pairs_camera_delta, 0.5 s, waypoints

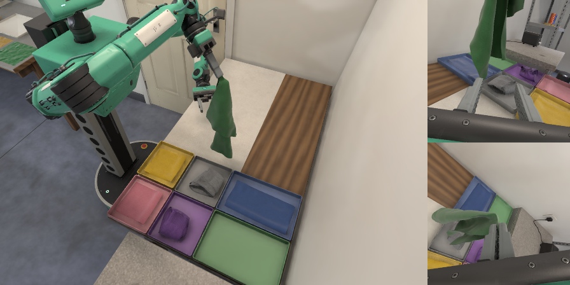R 15 -214 782, 50 84 23, 19 15 -97, 3. L -26 -156 1158, 18 84 -52, -98 14 -11, 50. Base. Camera 1013, 0 -61 -79

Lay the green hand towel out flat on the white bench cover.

R: position x=+0 y=+0 z=+0 rotation rx=+0.0 ry=+0.1 rz=+0.0 grip=-3 | L: position x=+31 y=+47 z=-30 rotation rx=-1.6 ry=+6.5 rz=+8.3 grip=-4 | base forward=+0 left=+0 turn_left=+0.0
